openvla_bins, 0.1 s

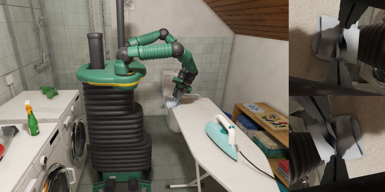R 261 34 1474, -37 81 45, 93 30 21, 2. L 254 -11 1561, -33 92 20, -94 -29 -20, 2. Base. Camera 1524, 0 -92 -38

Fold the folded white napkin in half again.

132 132 130 128 127 132 0 132 132 130 128 127 131 12 128 128 128
